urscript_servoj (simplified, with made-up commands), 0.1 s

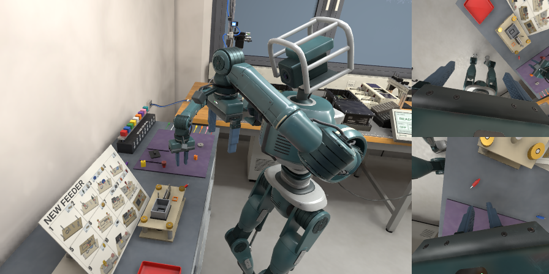R joints 61 71 -72 121 -103 86 -41, 371 -301 122, 1 0 -100, 100 0 1, 28. L joints 118 27 -77 88 -63 115 -109, 403 105 476, 0 0 -100, 0 -100 0, 110. Torso joints 453. Base. Camera 721 656 824, -39 -79 -48, -91 41 5
right: servoj([1.0637, 1.2311, -1.2643, 2.1065, -1.8034, 1.4981, -0.7091])
right: rq_move(190)
left: servoj([2.0675, 0.4687, -1.3353, 1.5426, -1.0958, 2.0102, -1.9038])
left: rq_move(0)
set_torso([0.453])
set_base([0.000, 0.000, 0.0000])

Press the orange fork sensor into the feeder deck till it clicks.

right: servoj([1.0064, 1.3948, -1.2755, 2.1632, -1.7935, 1.4030, -0.9171])
set_base([0.000, 0.000, 0.0003])
